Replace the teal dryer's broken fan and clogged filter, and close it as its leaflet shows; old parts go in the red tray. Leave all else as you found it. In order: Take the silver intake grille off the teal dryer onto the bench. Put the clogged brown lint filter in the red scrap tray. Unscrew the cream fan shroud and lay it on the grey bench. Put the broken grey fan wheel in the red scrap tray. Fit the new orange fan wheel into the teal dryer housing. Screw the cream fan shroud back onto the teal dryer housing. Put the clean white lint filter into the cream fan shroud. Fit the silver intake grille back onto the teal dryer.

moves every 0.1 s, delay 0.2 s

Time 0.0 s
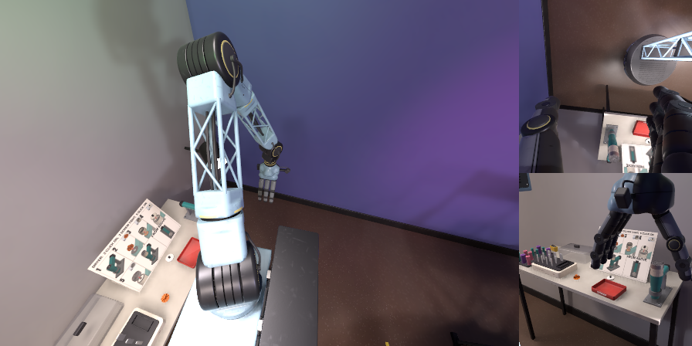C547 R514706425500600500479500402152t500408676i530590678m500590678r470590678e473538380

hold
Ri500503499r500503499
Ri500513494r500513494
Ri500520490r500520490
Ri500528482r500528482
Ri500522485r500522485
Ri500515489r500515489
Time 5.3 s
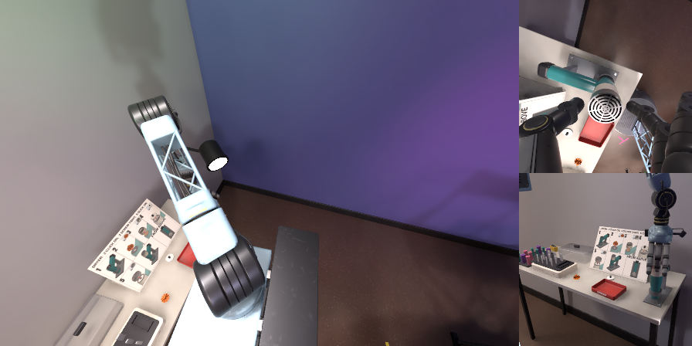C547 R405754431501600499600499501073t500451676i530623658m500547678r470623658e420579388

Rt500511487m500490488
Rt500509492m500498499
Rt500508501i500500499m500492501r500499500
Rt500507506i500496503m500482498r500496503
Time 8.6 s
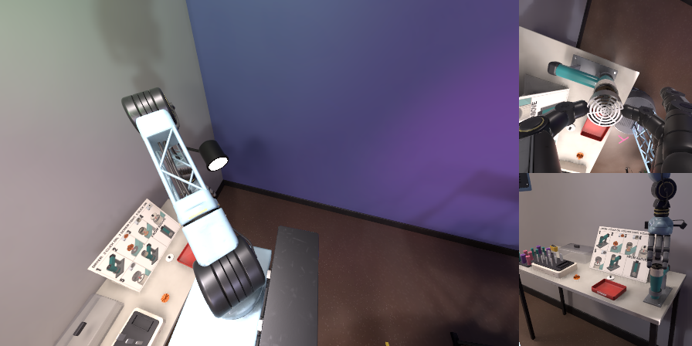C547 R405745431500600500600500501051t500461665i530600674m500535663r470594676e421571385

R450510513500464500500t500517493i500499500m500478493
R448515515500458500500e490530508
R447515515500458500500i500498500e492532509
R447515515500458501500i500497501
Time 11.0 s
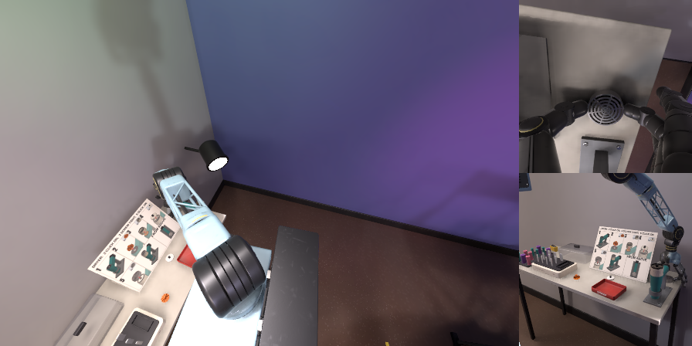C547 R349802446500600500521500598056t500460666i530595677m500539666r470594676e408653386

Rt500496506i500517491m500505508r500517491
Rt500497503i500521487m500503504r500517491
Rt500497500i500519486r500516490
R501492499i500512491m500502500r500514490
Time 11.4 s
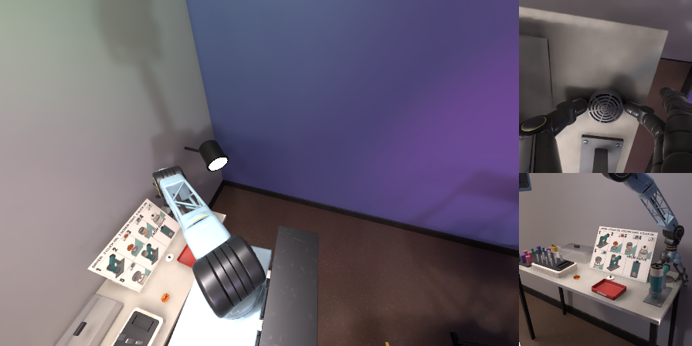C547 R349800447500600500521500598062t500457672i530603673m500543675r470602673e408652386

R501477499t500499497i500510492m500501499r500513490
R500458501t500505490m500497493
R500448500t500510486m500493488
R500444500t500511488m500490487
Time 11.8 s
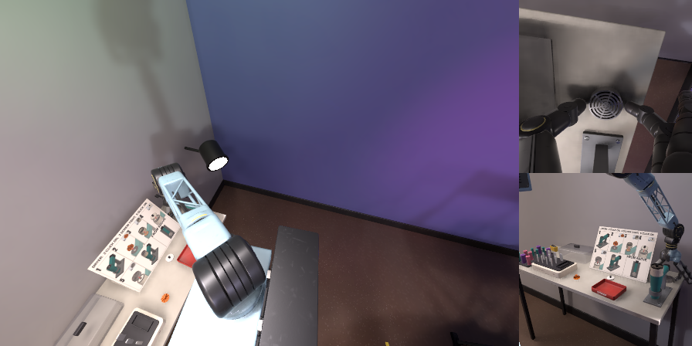C547 R350797446500600500521500598066t500455672i530622660m500544675r470621661e408646387

R501444499t500508492m500490491
R509448498500504499500m500490495e507444503
R520452495500510499500m500490498e509443502
R534461491499517499500t500502500m500494499
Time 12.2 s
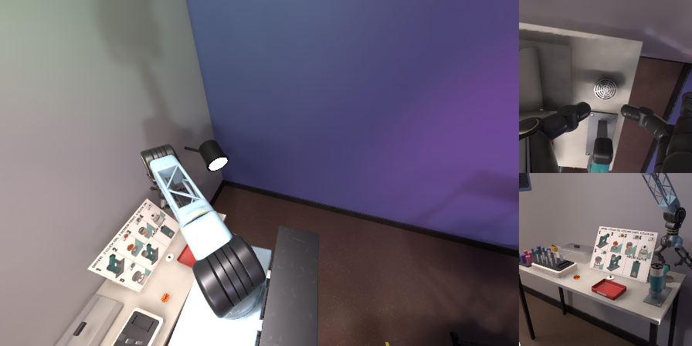C547 R350776446500600500521500598044t500466659i530624657m500533662r470625657e407623389

R542467488499523500500t500504502m500495500
R547474486499527500500t500507501m500496500
R548475487499528500500t500505501
R548476486499529499500t500504500
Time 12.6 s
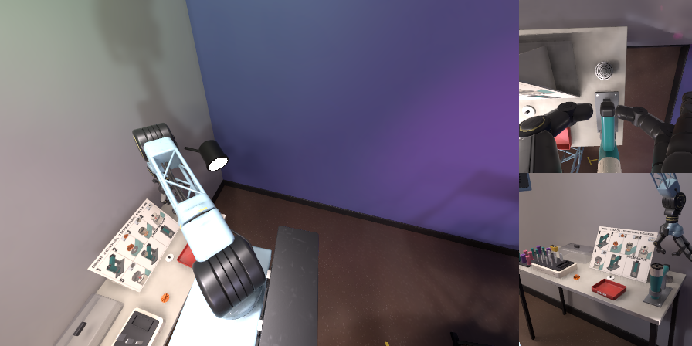C547 R361759443500600501541499591032t500469657i530624657m500525660r470625657e411600389

R549476487499529499500t500503500
R548476486499528499500t500499500m500498500
R548475486499528500500t500504498i500496503m500490496r500497502
R548477486499526500500t500501500i500501499m500500501r500500499
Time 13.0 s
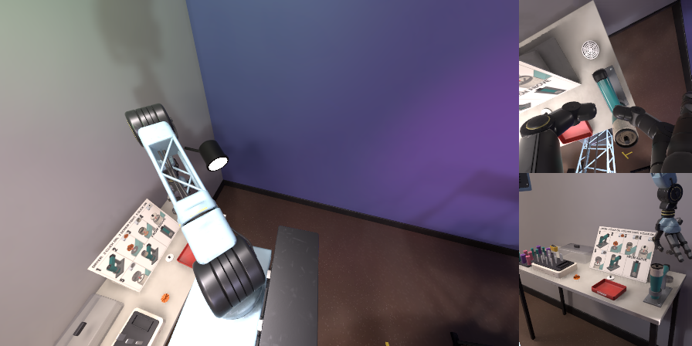C547 R381749438500600501573500568024t500474658i530624657m500522660r470625657e416582387

R547481487499524499500t500503499i500499500m500497499r500499500e520471496
R535496491499516499500t500501501i500503498m500505502r500502498
R517512495
R504519498
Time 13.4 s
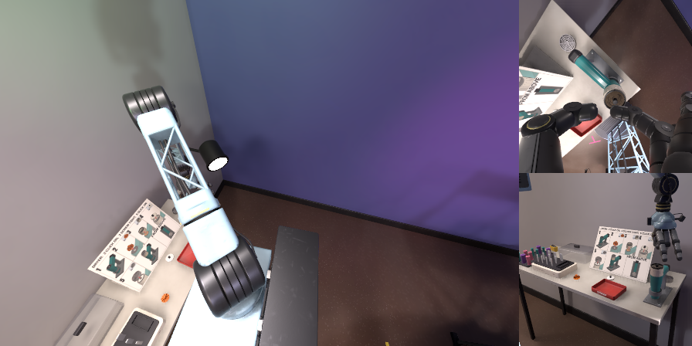C547 R400740432500600501593500537019t500476657i530623658m500518659r470623658e424568385

R499513500500500499500
hold
hold
R500500500
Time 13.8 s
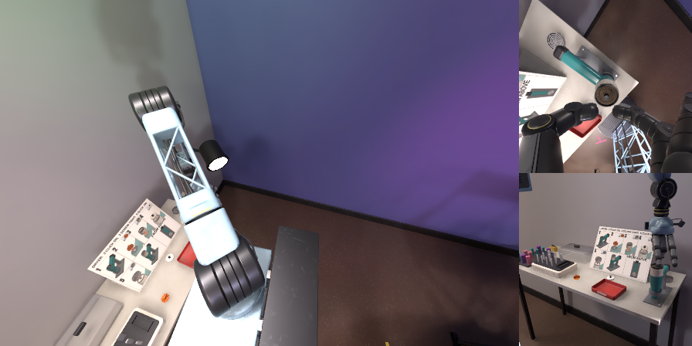C547 R405745431500600500595500531021t500477658i530625657m500521660r470624657e425570386

R500501500
hold
R501503500
R501512500
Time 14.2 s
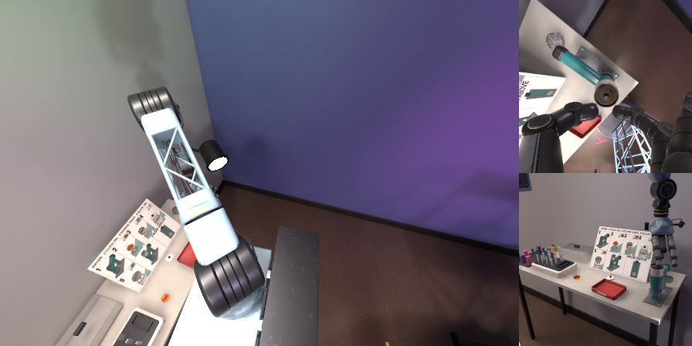C547 R405745431500600500595500531021t500477658i530625657m500521660r470624657e425571386

R502520501
R502523501
R501519501
R501515500
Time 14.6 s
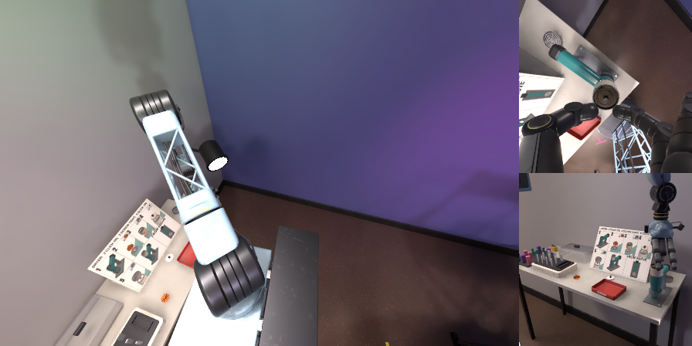C547 R405749431501600500595499531021t500477658i530625657m500521660r470624657e424574388

R500511500t500504500m500498500
R500507500t500506500m500495500
hold
Rt500504500m500495500
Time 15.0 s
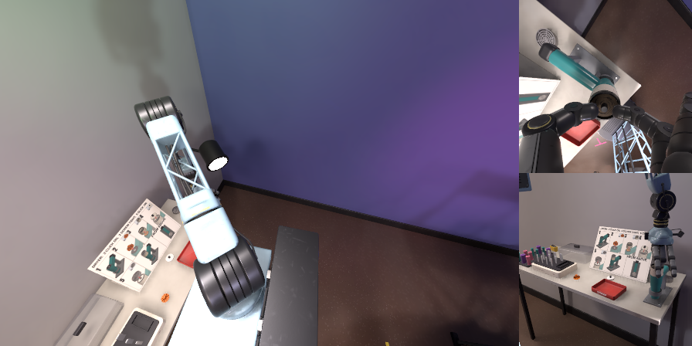C547 R405756432501600500595500531020t500477658i530625657m500521660r470624657e423580390

Rt500503500m500495500
R500500500t500503500m500495500
Rt500500499m500499500
Rt500502498i500498501m500495497r500498502
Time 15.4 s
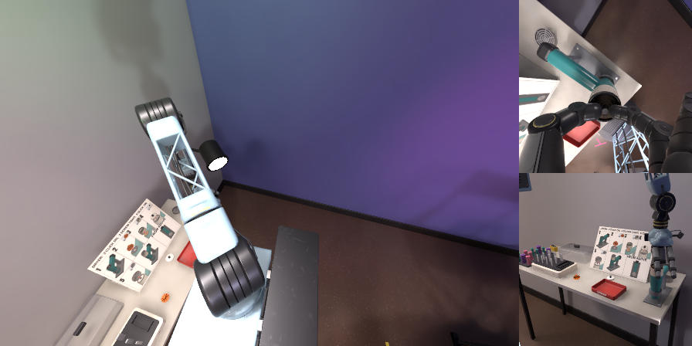C547 R405757431500600500595500531009t500483658i530625657m500515660r470624657e423580391

Rt500507495i500495504m500487492r500496504
Rt500512492i500493506m500480487r500493506
Ri500492506m500482489r500492506
Rt500513493i500492506m500481489r500492506
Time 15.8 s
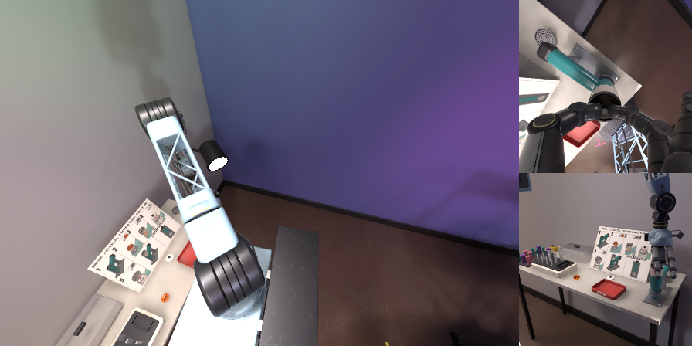C547 R405757431500600500595500531006t500483657i530622659m500513659r470623658e423580391

R500495500i500492506r500492506
R500489500i500492505r500492505
R500482500i500492505m500480488r500492505
R501479499i500492505r500492505
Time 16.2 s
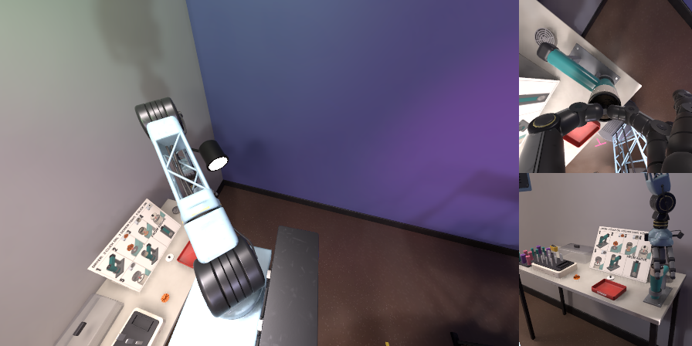C547 R405756431500600500595500531005t500484657i530614666m500512659r470614665e423580390

R500483499i500492505r500492505
Ri500492505r500492505
Ri500492504r500491504
R500500501
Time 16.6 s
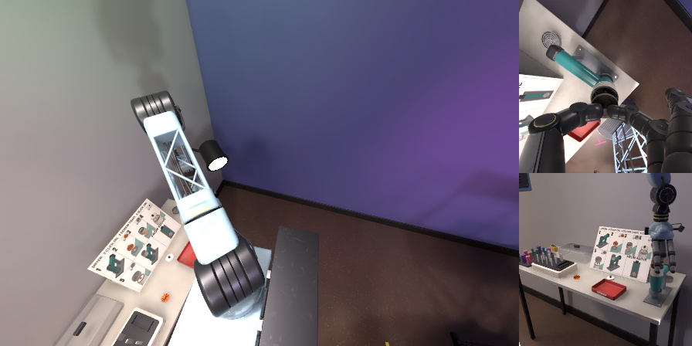C547 R405749431500600500595500531004t500485657i530604672m500512659r470605671e424574388

Rr500495502
Rt500512493i500497501
R500500499
R499498490
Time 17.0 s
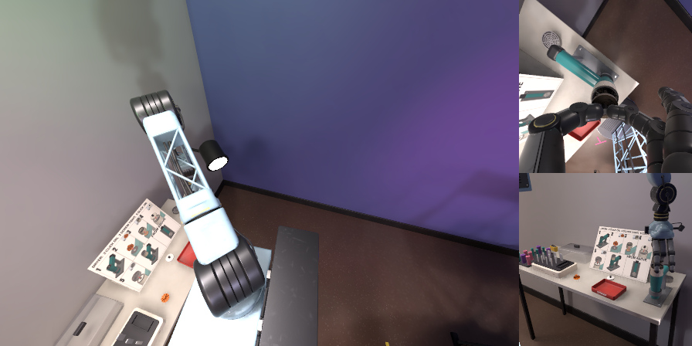C547 R405749431500600500595500531004t500485657i530597675m500512659r470596675e424574388

R498494478
R496495462
R494500451
R494504446
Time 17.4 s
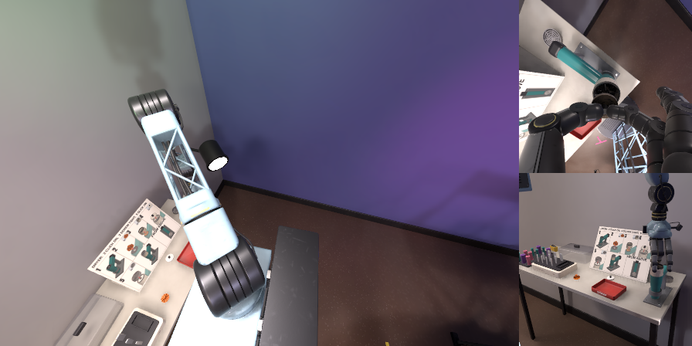C547 R405748427500600500595500531004t500485657i530594676m500512659r470595676e423572386

R495506447
R496510447
R495514448
R495522452
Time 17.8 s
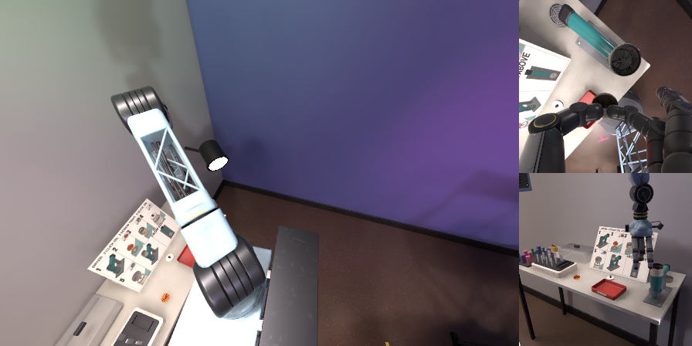C547 R403749408500600500595500531004t500485657i530594676m500512659r470595676e417568380

R496529456
R496537463
R497543470
R498549480
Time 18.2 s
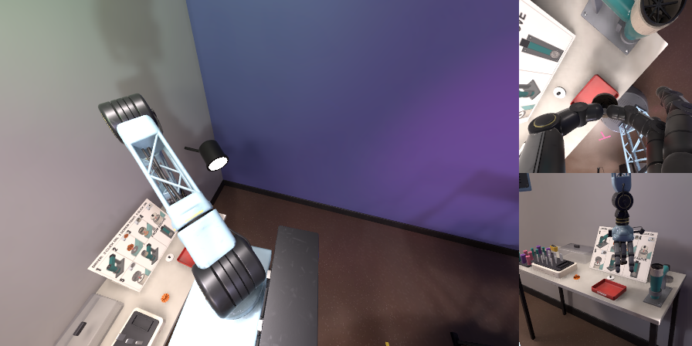C547 R401757388500600500595499531004t500484657i530594676m500512659r470595676e409573376

R499550487
R500543493
R500532497e496532507
R500519499500500501500e499520505
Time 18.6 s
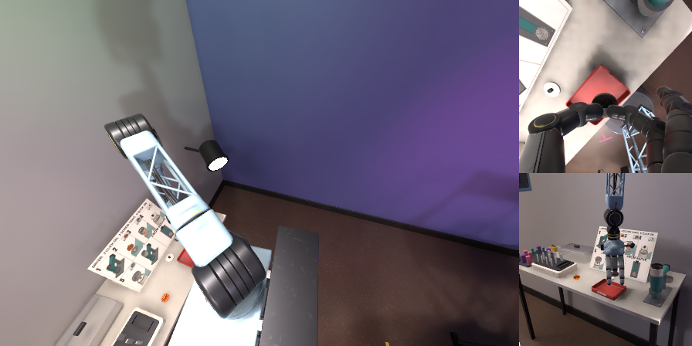C547 R400776379501600500595499531004t500484658i530594676m500512660r470595676e402591379

R501510500
R501504501t500511494m500482489r500499501
Rt500508496i500498501m500487493r500498501
Rt500506497m500490495
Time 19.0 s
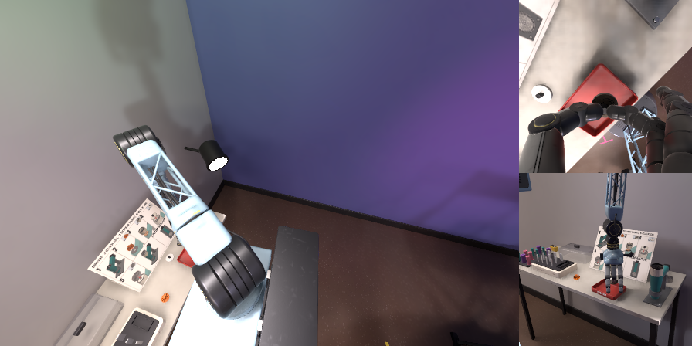C547 R400786378500600500595500531004t500484658i530594676m500512660r470595676e401600381

Ri500499501r500499500
hold
R500504500
R499516500
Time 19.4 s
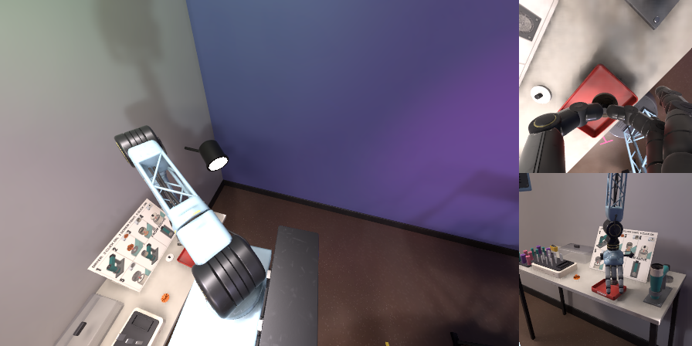C547 R400786378500600500595500531004t500484658i530593677m500512660r470593677e401601382

R499527499i500501499r500501500
R499531499
R500526500t500507496m500490494r500501500
R500519500t500508495m500487492
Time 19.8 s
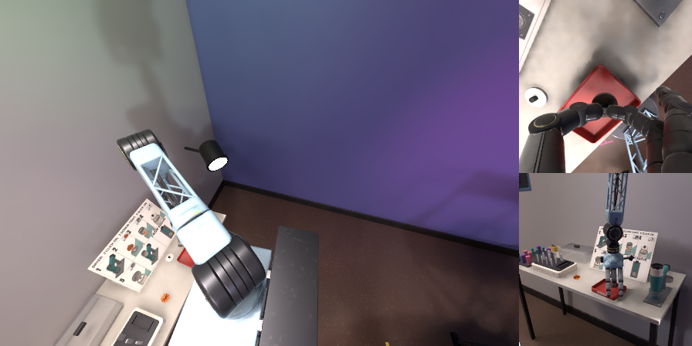C547 R400792378500600500595500531004t500484658i530593677m500512660r470593677e401606382

R501513500t500505497m500492495
R500507500t500501499m500499499
R500503500t500499500m500501500
Ri500499500
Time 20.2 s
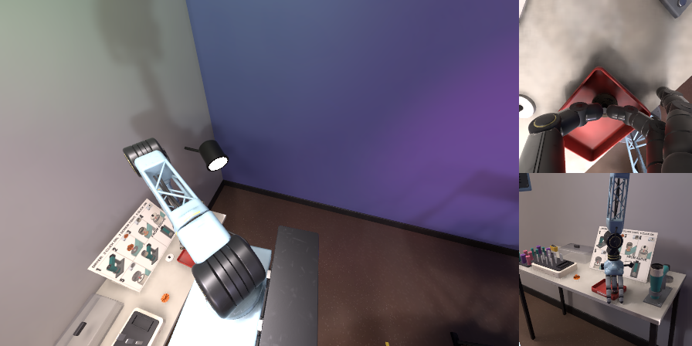C547 R400800378500600500595500531004t500484658i530594676m500512660r470594676e400615383

Rt500498501m500501501
Rt500498501m500502501
Rt500495501m500505501
Rt500491501i500511495m500510500r500514493
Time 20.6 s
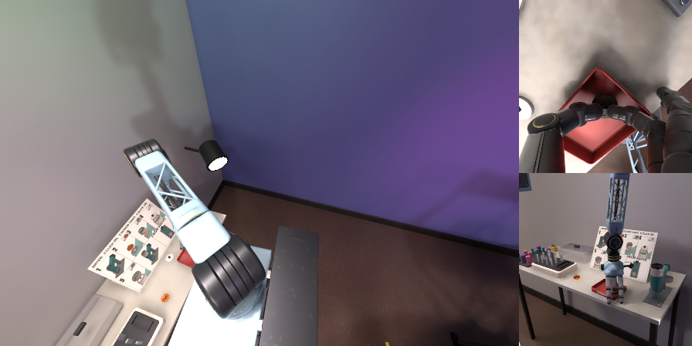C547 R400801378500600500595500531007t500483658i530594676m500513659r470594676e400616383

Rt500490501i500523487r500519489
Rt500496500m500505500r500519489
Rt500500499i500521485m500501500r500516489
R500493500i500512491r500513490
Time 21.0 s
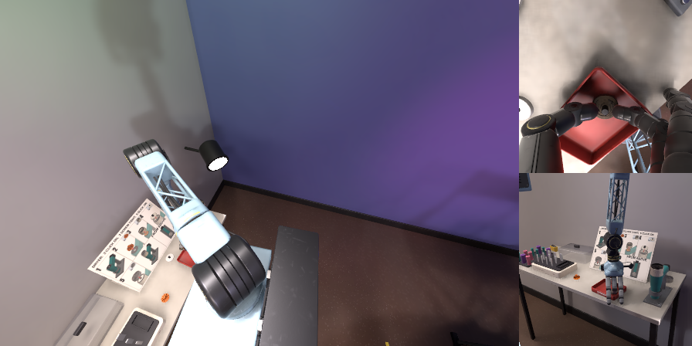C547 R400801378500600500595500531023t500475659i530609669m500521660r470608670e400616383

R500478500m500499500
R500464502500503500500t500498500m500503500r500506495
R501457506500510500500t500494500m500506500
R502456513500516500500t500490501m500510500
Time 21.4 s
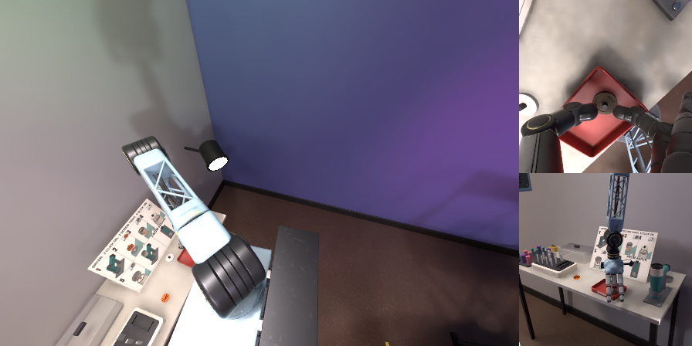C547 R400796378500600500595500531022t500476657i530625657m500522660r470622659e401612383

R503458520500518500500t500488501m500511501
R503460525500519500500t500488506m500512506
R502462528499519500500t500487511m500512511
R502464531499519500500t500487515m500510514
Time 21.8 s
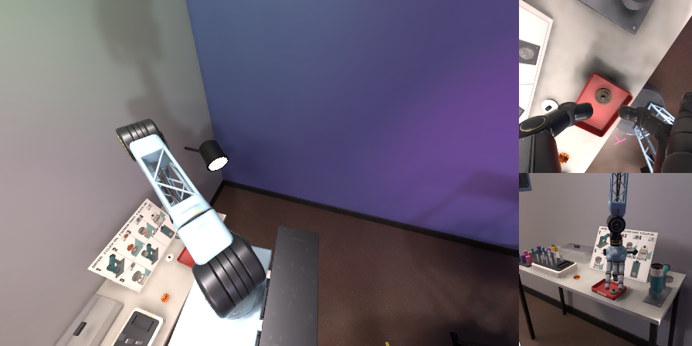C547 R401778384500600500600500510042t500467658i530624657m500532660r470625657e405595383

R503467533500519499500t500489513m500509512
R503468535500519499500m500506508
R502469535500518500500t500497504
R503469537500518500500t500499501e507478494
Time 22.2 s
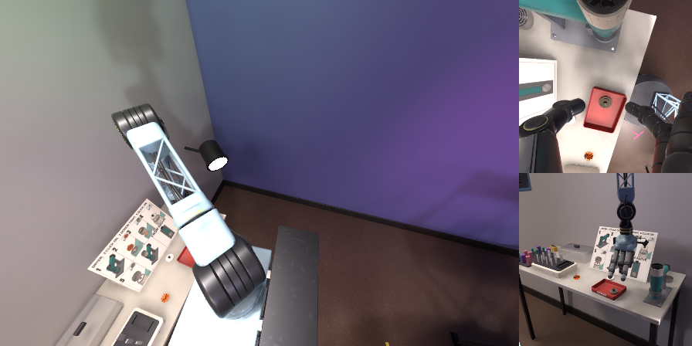C547 R402764396500600500598500482071t500452674i530624657m500546676r470625657e410581382

R505470537500519500500t500501500
R504471538500519500500
R504472538500518500500
R503473538500518500500
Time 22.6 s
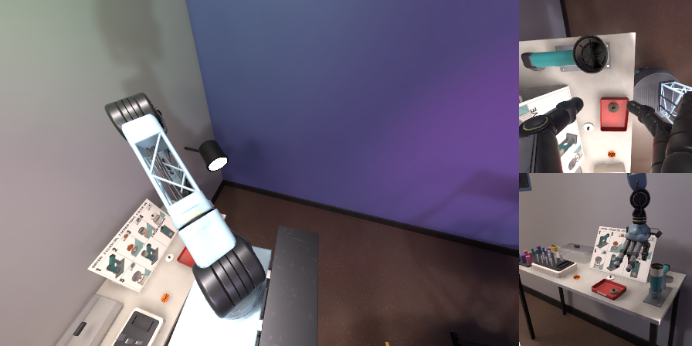C547 R403752411500600500590500457076t500449676i530624657m500548678r470625657e412572379

R503474539500519500500
R503483533500516499500
R502500522500509499500
R500512511500504500500
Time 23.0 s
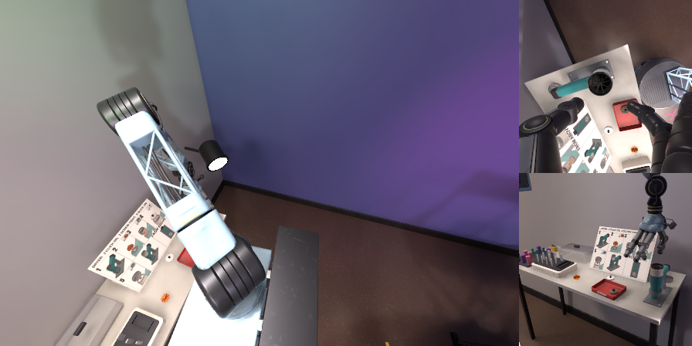C547 R405741427499600500576501435075t500450676i530624657m500548678r470625657e412568376

R500512505
R500505502
hold
R500500499
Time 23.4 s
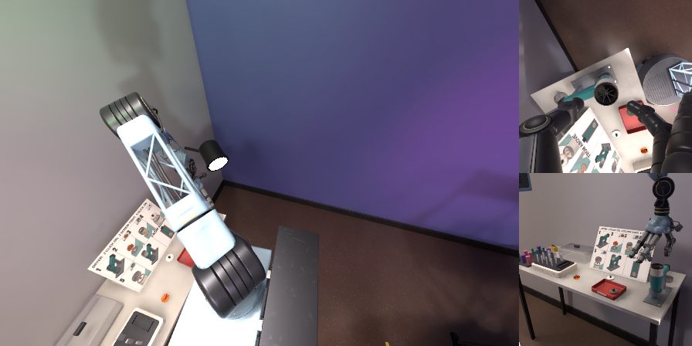C547 R405744431500600500572500430074t500450676i530624657m500548678r470625657e411572377

hold
hold
R501513499
R501525498
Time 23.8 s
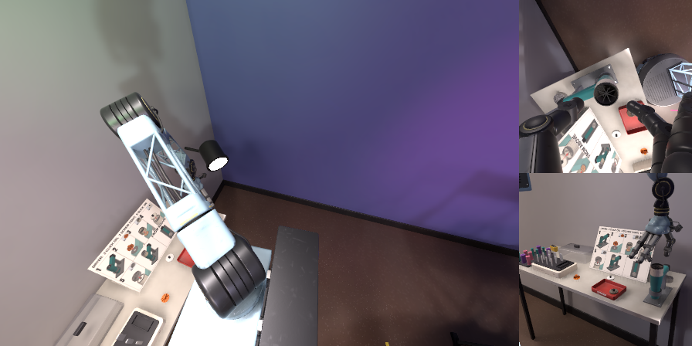C547 R405744431500600500572500431074t500450676i530624657m500548678r470625657e411572377

R501533498e501525514
R500530501e502523513
R501523500e501519510
R500517499t500502499m500498499e500514506
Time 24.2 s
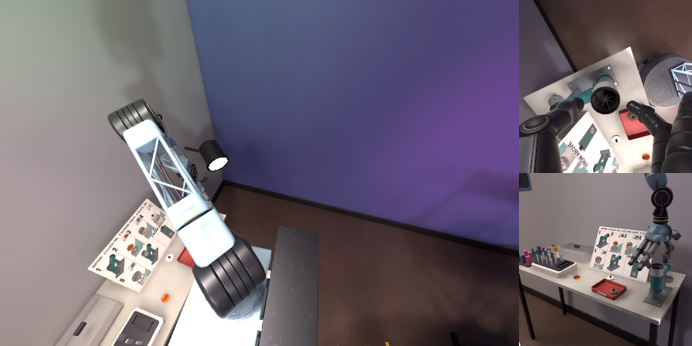C547 R405754431500600500572500431074t500450676i530624657m500548678r470625657e411578381

R499509500t500505494m500495494e500509504
R500505500t500508489m500491489e501503502
Rt500510484m500490485e501500501
Rt500511486m500490487
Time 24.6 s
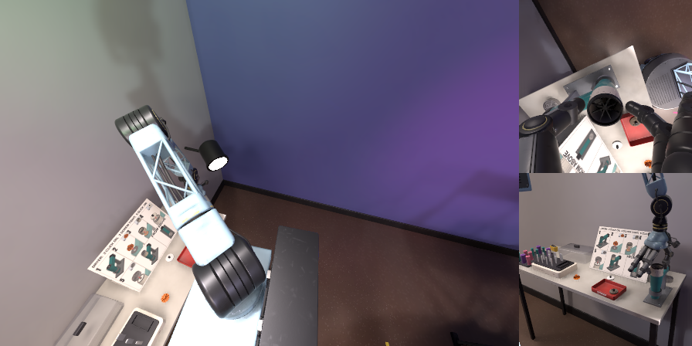C547 R405760431500600500572500431067t500454673i530624657m500544675r470625657e411585384

Rt500509491m500497497
Rt500509502i500499501m500493502r500498501
Rt500509505i500495504m500483499r500495504
R501498499500494500500t500514504i500491507m500473494r500492507
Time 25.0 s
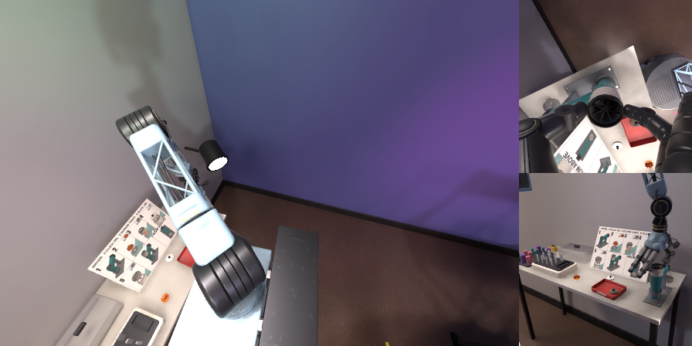C547 R405761431500600500572500431055t500461661i530624657m500538664r470625657e411585384

R500500499500483500500t500515500i500492507r500492506
R500501500500468500500t500517494i500492506m500475488r500492506
R500501500500454500500i500492506r500492506
R500501500500444500500i500492505m500475488r500492505e522497514
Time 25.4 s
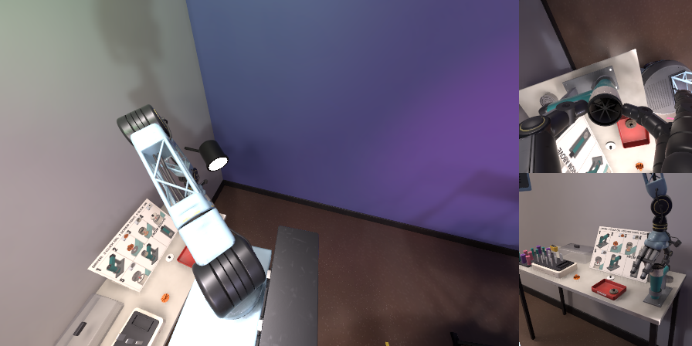C547 R405760431500600500581500442052t500461668i530617664m500536667r470616664e411584384

R500500499500440500500i500492505r500492505
R500500499500440499500i500492505r500492505
R500500500500441499500i500492505r500492505
R500500499500441499500r500492504
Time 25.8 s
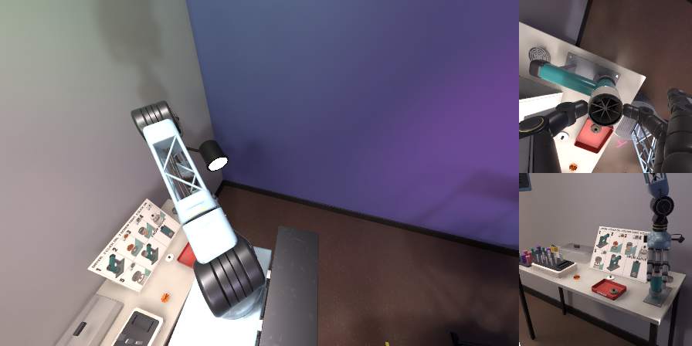C547 R405760431500600500599500516052t500461666i530607670m500536666r470607670e419583389

R500500499500442500500e525500514
R500500499500442500500
R500499499499442500500r500496502
R500499499500441500500
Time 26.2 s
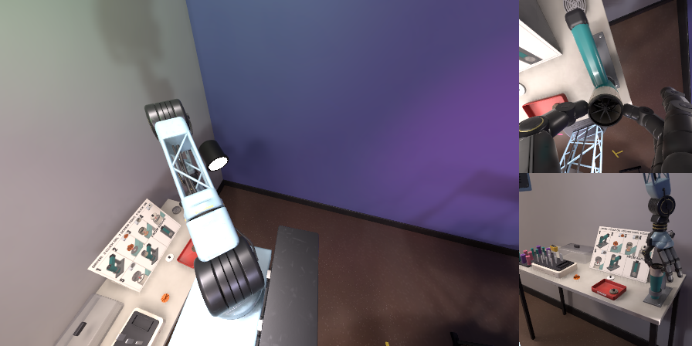C547 R405760431500600501555500584052t500461666i530600674m500536665r470598675e427583394

R500499499500441500500
R501499499500441500500
R501499499500442500500
R501499499500442500500
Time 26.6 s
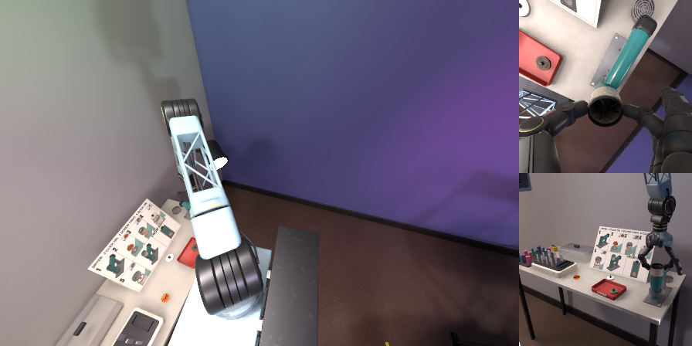C547 R405760431500600500475500597052t500461666i530600675m500536665r470595677e437584399

R501499499500442500500e529507512
R501500499500443500500
R501500500500445500500
R501500500500446500500
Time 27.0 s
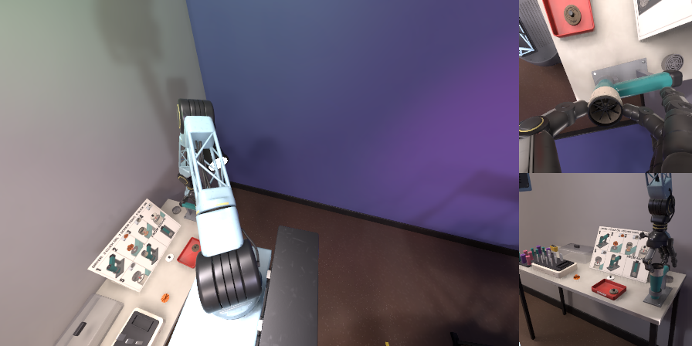C547 R405760431500600500412500547052t500461666i530600675m500536665r470595677e447586403

R500500500500448500500e528511510
R500500500500449500500
R501500500500451500500
R500499500500452500500
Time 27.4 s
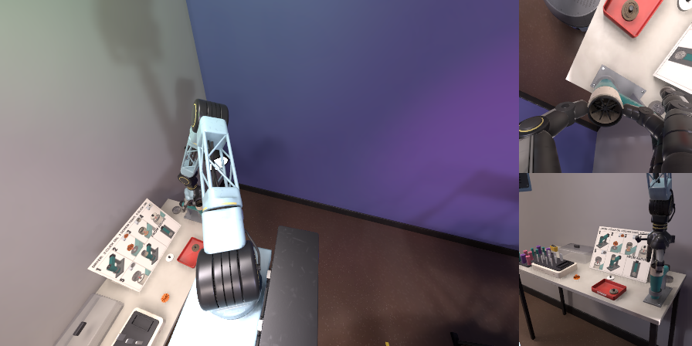C547 R405760431500600500404500473052t500461666i530600675m500536665r470595677e457590408

R500500499500454500500t500516494m500476491e528514508
R501500500499454501500
R501500500499455501500e527516507
R500500500500455500500t500514495m500479492e523515505
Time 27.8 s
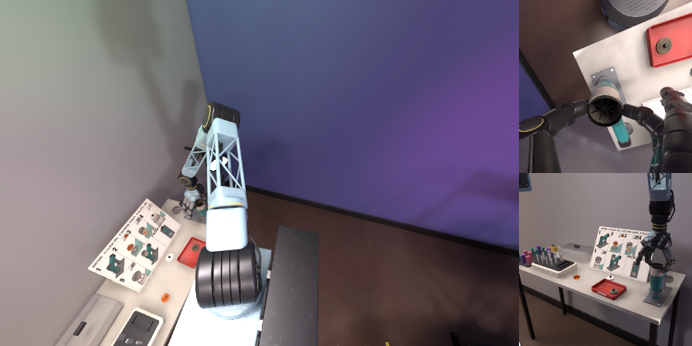C547 R405760431500600501441501419052t500461666i530600675m500536665r470595677e467594411

R500499500500455500500t500513496m500480493
R500500500500455500500t500512496m500481494e516511503
R500500500500456500500
R500499500500457500500m500482494e512508502
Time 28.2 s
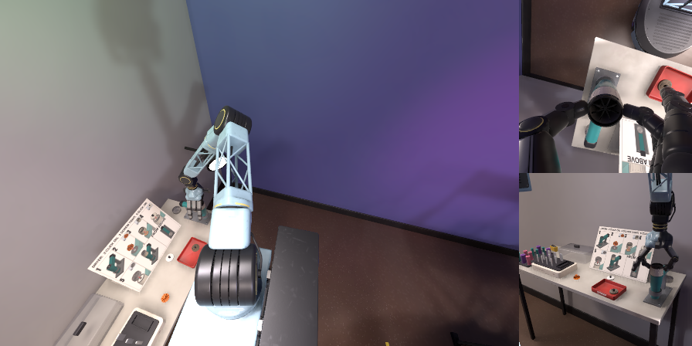C547 R405759431500600500502500400052t500461665i530600675m500536665r470595677e476600413

R500500500500457500500
R500500500500456501500e511510502
R500500499500458500500t500509497m500486496e521516502
R500500499500469500500t500503499m500494499e522517502
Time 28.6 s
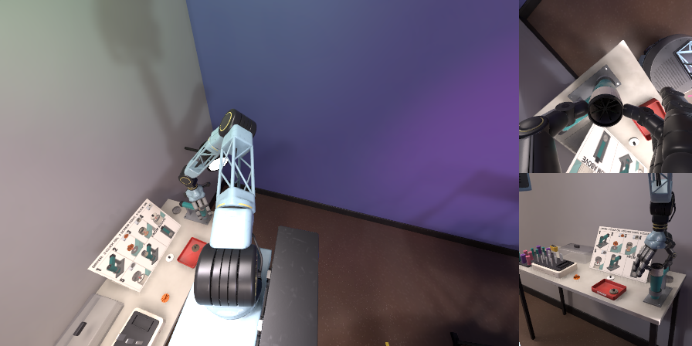C547 R405760431500600500559500419052t500461665i530600675m500536665r470595677e480604414

R500500499500482500500t500500501m500500501
R500500500500493500500t500500502m500501502
Rt500501501m500501502
Rt500501502m500501503
